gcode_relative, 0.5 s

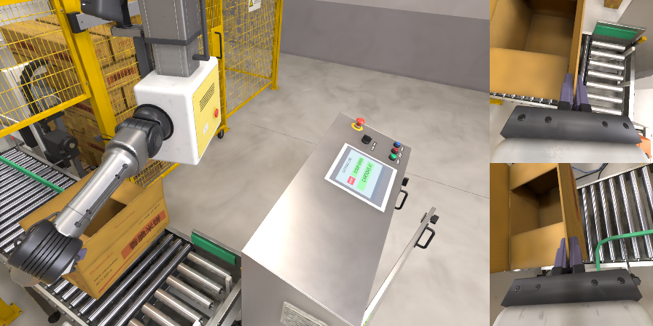R 413 -38 1039, 10 77 -64, 94 -28 -19, 3. L 256 411 1041, -14 -75 -64, -96 27 -11, 3. Base. Camera -407 883 1913, 16 -76 -62, -98 -21 0

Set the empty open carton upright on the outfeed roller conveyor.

T1 G91 G1 X-26.2 Y19.3 Z-57.7 A-0.2 B0.2 C-2.4 S0.0
T2 G91 G1 X-8.4 Y24.8 Z-57.7 A-0.1 B0.0 C-2.5 S0.0
